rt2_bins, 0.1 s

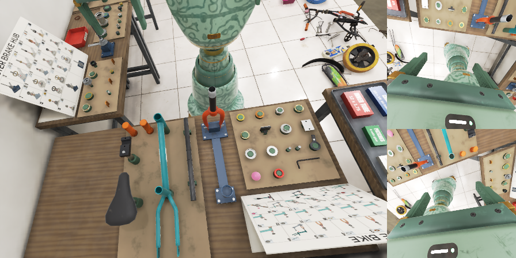R 455 -244 518, 0 0 -100, 0 -100 0, 110. L 375 172 495, 0 0 -100, 0 -100 0, 110. Base. Camera 885 -21 787, -43 -12 -90, 0 99 -13

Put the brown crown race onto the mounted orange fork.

0 128 128 128 128 128 128 0 128 128 128 128 128 128 0 138 124 130
